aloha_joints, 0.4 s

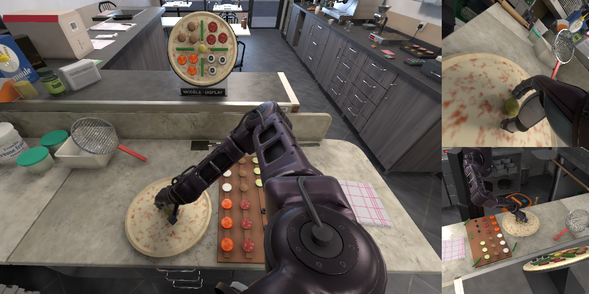R joints 77 55 -121 113 16 -42 84, 448 -179 22, 0 0 -100, 96 27 0, 50, tips 13 8 105, 20 71 106, 6 70 105, -9 34 52, -18 33 46. Torso joints 856. Base. Head -48 44. Camera 105 -64 630, 47 -53 -70, -75 -67 0
[1.340, 0.962, -2.115, 1.977, 0.284, -0.731, 1.475, 0.62, 0.013, 0.008, 0.105, 0.020, 0.071, 0.106, 0.006, 0.070, 0.105, -0.009, 0.034, 0.052, -0.018, 0.033, 0.046, 0.856, 0.000, 0.000, 0.000, -0.843, 0.775]

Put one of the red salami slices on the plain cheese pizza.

[1.414, 1.020, -2.124, 2.062, 0.351, -0.759, 1.419, 0.63, 0.013, 0.007, 0.105, 0.020, 0.071, 0.106, 0.005, 0.071, 0.105, -0.009, 0.034, 0.055, -0.018, 0.034, 0.049, 0.856, 0.000, 0.000, 0.000, -0.843, 0.775]
